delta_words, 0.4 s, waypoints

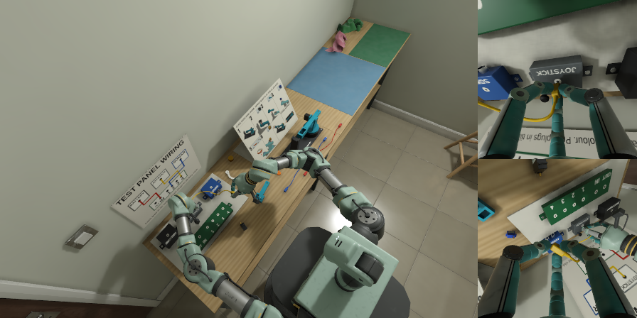R -124 1055 475, -53 85 0, -85 -53 1, 16, tips 0 -21 147, 13 6 149, -12 6 149. L -371 1182 449, -10 96 26, -33 21 -92, 9, tips 0 11 146, 13 -8 146, -10 -5 146. Base. Camera 2069, -9 85 52, 99 10 0

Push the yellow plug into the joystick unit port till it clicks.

R near 1 close 15t500500500i496499498m504500499 L left 1 down 3 away 1 tipaway 0 close 3t500482489i476514483m521511484 B501501500
